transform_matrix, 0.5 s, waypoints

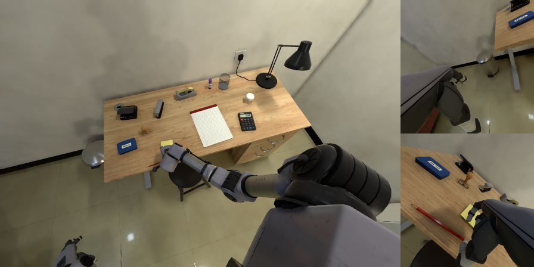R 530 -175 34, 0 0 -100, 85 -53 0, 30, tips 16 15 109, 24 77 110, 5 44 74, -11 40 66, -27 38 60. L 512 354 112, 0 0 -100, -100 0 0, 96, tips 15 12 123, 26 -105 124, 5 -106 125, -16 -106 122, -40 -102 103. Base. Head -54 63. Camera 197 -51 928, 27 -37 -89, -81 -58 0
right matrix: 0.531 0.847 0.001 0.530 0.847 -0.531 0.000 -0.175 0.001 0.000 -1.000 0.034; gripper: 0.030; thumb: 0.016 0.015 0.109; index: 0.024 0.077 0.110; middle: 0.005 0.044 0.074; ring: -0.011 0.040 0.066; little: -0.027 0.038 0.060
left matrix: 0.000 -1.000 0.000 0.512 -1.000 0.000 0.000 0.354 0.000 0.000 -1.000 0.112; gripper: 0.096; thumb: 0.015 0.012 0.123; index: 0.026 -0.105 0.124; middle: 0.005 -0.106 0.125; ring: -0.016 -0.106 0.122; little: -0.040 -0.102 0.103
base: 0.000 0.000 0.000
head: -0.948 1.099

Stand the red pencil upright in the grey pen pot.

right matrix: 0.531 0.847 0.001 0.528 0.847 -0.531 0.001 -0.175 0.001 0.000 -1.000 0.022; gripper: 0.018; thumb: 0.016 0.023 0.108; index: 0.023 0.068 0.110; ring: -0.011 0.040 0.067
head: -0.945 1.099
